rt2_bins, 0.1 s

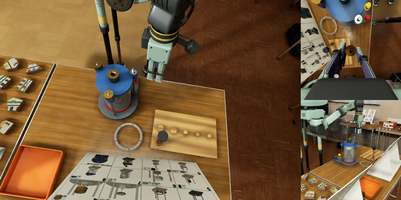R 585 162 1034, 0 1 -100, -99 16 0, 27. Base. Camera 883 134 1457, -43 4 -90, -8 99 8

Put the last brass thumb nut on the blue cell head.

0 125 121 129 128 127 142 217 128 128 128
